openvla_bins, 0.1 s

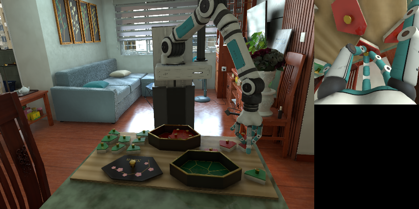R 404 164 933, 5 95 31, 100 -3 -6, 10, tips 0 -14 146, 110 -36 132, 7 9 147, -8 10 147, -110 -36 132. Base. Camera 514, -5 -95 -31

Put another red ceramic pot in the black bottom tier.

127 122 127 128 128 128 0 128 128 128 128 128 128 128 128 128 128 128 128 128 128 128 128 128 128
